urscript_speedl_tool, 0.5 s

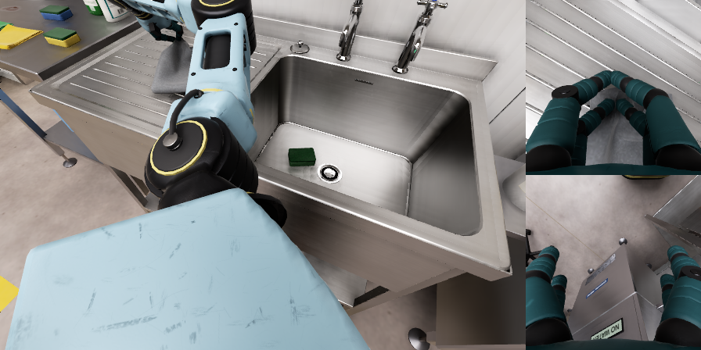R 427 265 -177, 0 100 0, -34 0 94, 112, tips 19 -66 131, 19 66 131, -19 66 131, -19 -66 131. L -273 311 769, 13 69 71, 97 -22 3, 0, tips 19 3 132, 19 -7 133, -19 -6 132, -19 11 133. Camera 1298, 0 80 59, 100 0 0

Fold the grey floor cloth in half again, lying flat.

speedl(in_tool([0.000, 0.000, 0.000, 0.00, 0.00, 0.00]), a=5) # right
rq_move(0) # right
set_thumb([0.000, 0.000, 0.000]) # right
set_index([0.000, 0.000, 0.000]) # right
set_middle([0.000, 0.000, 0.000]) # right
set_ring([0.000, 0.000, 0.000]) # right
speedl(in_tool([-0.007, -0.013, 0.047, -0.08, 0.03, -0.07]), a=5) # left
rq_move(255) # left
set_thumb([0.000, 0.000, 0.000]) # left
set_index([0.000, 0.000, 0.000]) # left
set_middle([0.000, 0.000, 0.000]) # left
set_ring([0.000, 0.000, 0.000]) # left
